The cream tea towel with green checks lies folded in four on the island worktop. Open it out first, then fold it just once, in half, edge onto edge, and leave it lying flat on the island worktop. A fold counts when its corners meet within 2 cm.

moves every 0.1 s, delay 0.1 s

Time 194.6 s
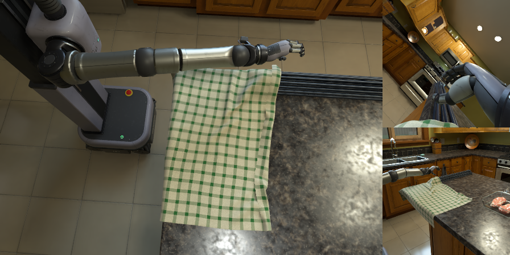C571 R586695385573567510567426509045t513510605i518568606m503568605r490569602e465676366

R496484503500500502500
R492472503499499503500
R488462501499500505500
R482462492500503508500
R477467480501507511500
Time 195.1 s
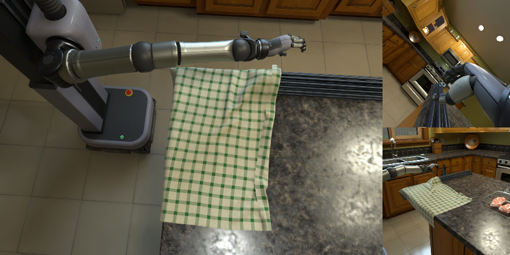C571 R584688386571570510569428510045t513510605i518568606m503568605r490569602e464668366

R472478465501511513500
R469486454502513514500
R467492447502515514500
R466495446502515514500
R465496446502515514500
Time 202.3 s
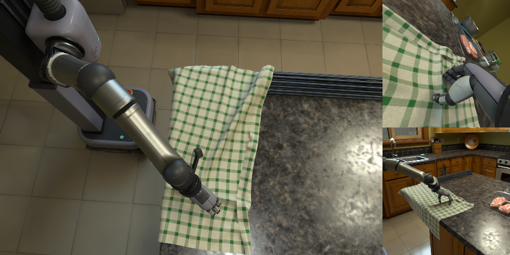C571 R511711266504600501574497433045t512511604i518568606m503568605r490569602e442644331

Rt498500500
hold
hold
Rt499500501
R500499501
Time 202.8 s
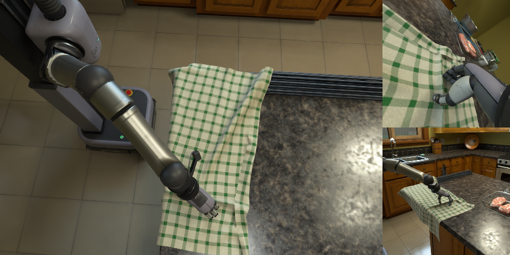C571 R510711264504600500574497433045t512511604i518568606m503568605r490569602e441644330

R499496501t499499501
R499493501
R499487501t500499500
R500482501t501500500
R500482501
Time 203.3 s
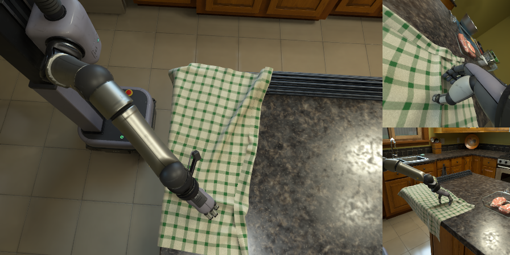C571 R510709264504600500574497433046t511510605i518568606m503568605r490569602e441644330

R500484501
Rt501500500
R499494501
R499497501
hold
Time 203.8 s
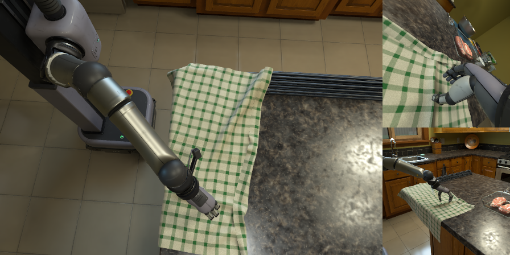C571 R510704264504600500574497433046t512510605i518568606m503568605r490569602e440642331

hold
hold
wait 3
R501499500499500498500t500505500i500495500m500495500r500495500
R504498498497499496500
R508497495494498492500i500495500m500495500r500495500
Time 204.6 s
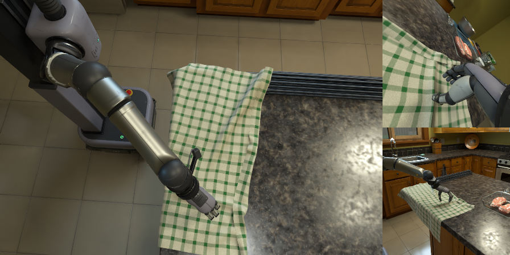C571 R510704264505600500574496433042t512512605i518566606m503566605r490567602e440642331

R511496492492496489500t500504500i500496500m500496500r500495500
R514496490490495487500t500505499i500496499m500499499
R516495489489495485500t501518496i499489498m500495499
R517495488488495485500t500505499i500496499m500498500
R517495488488495484500t501514496i500492498m500495499
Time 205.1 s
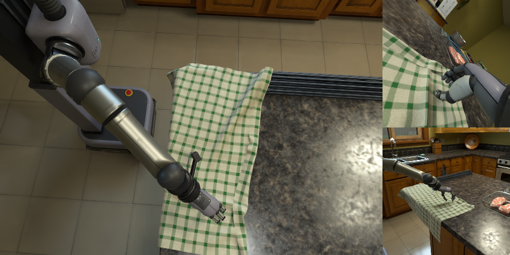C571 R516703260522597488575476439022t513524603i517556604m503561605r490561602e437642327

R517496488488495484500t500492502i500505501m500501501
R516497489488495484500
R516499490490496487500
R514501491492497490500m500501500
R512506493i500501500
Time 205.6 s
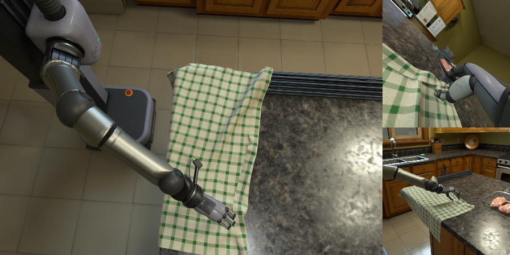C571 R524702254542587475572451450029t513519605i517560605m503560605r490561602e430649315

R511509495
R510512496
R509512497500500499500
R506510498
R504507499
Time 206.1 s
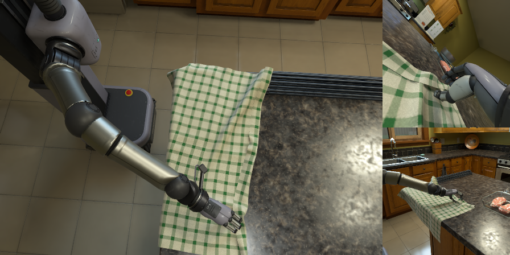C571 R529706252546585473570447452030t513518605i517560605m503561605r490561602e432657312

R502503500
hold
hold
hold
R501499501
R503499501
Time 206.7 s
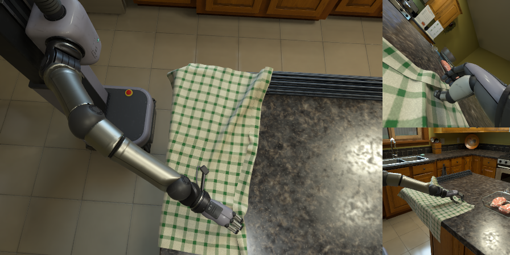C571 R530708251546585474570447452030t513518605i517560605m503561605r490561602e433660311

R507499501
R509499501
R511499500
R511498500
R511498500
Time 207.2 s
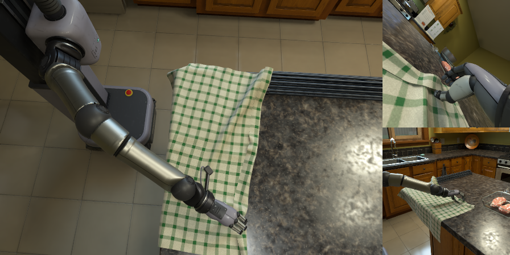C571 R533708251546585474570447452030t513518605i517560605m503561605r490561602e436662312

R511498500
R510498500
R508498501
hold
hold
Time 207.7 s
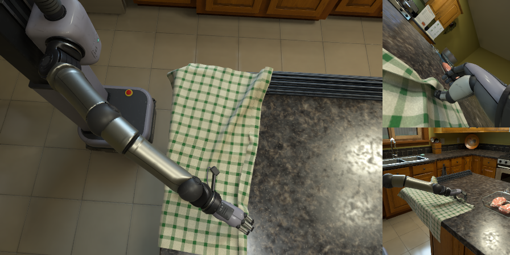C571 R538707251546585474570447452030t513518605i517560605m503561605r490561602e441667315

hold
hold
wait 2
R498498502
R497498503
R497498505
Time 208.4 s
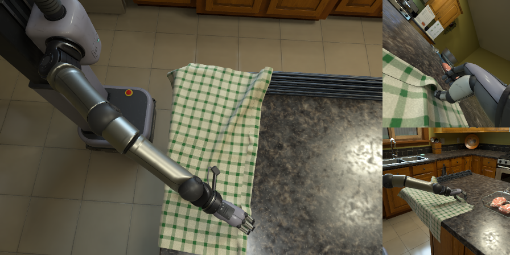C571 R538707251546585474570447452030t513518605i517560605m503561605r490561602e442667315

R497498507
R500498509
R503498508
R506498506
R508498503
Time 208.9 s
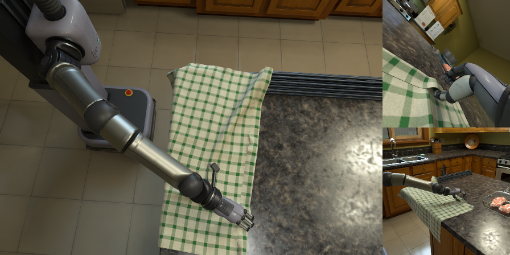C571 R538707253546585474570447452030t513518605i517560605m503561605r490561602e441664316

R510499502
R510499501
R509499502
R506498502
hold
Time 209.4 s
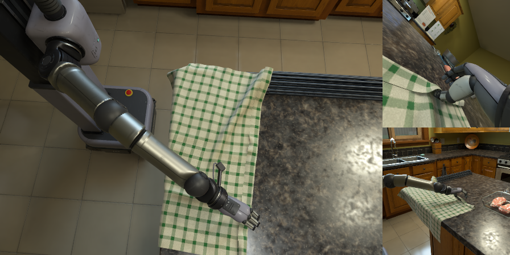C571 R542707254546585474570447452030t513518605i517560605m503561605r490561602e445669318

hold
R500499501
hold
hold
hold
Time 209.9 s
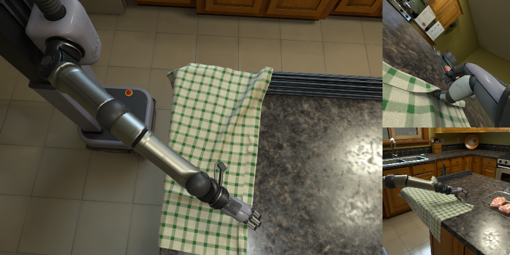C571 R543707254546585474570447452030t513518605i517560605m503561605r490561602e446670319

hold
R500497502
R502496504
R504495506
R506495509
R506496513
R505497517
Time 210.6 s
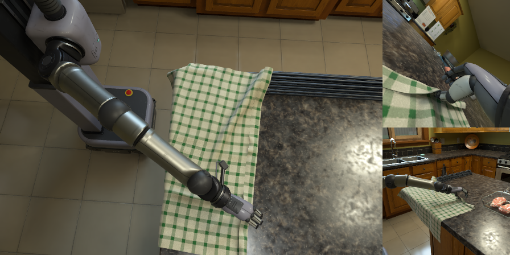C571 R544706255546585474570447452030t513518605i517560605m503561605r490561602e447670320

R504498520
R503498522
R503499523
R503499522
R503499522
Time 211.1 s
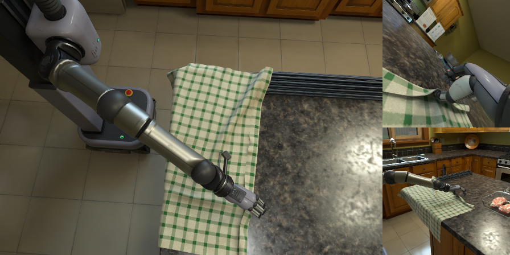C571 R546706263546585474570447452030t513518605i517560605m503561605r490561602e448664324

R502500522
R502500523
R502500523
R502500523
R502500522
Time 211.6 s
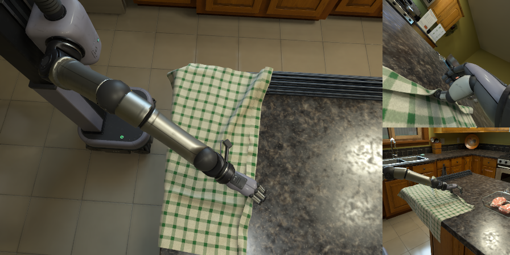C571 R548706272546585474570447452030t513518605i517560605m503561605r490561602e449658329

R502500519
R501499515
R500499509
hold
hold
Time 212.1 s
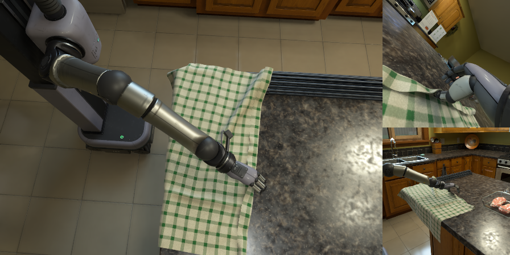C571 R549707278546585474570447452030t513518605i517560605m503561605r490561602e450655333

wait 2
Rt500502500m500499500r500499500
R498499502t500505499i500498500r500494500
R497499503t501516496i500492498m500496499
R496500504t500505500i500495500m500495500r500494500
R496500504t500502500i500493500m500491500r500494500
R496501503t499498501i500496501r500494500
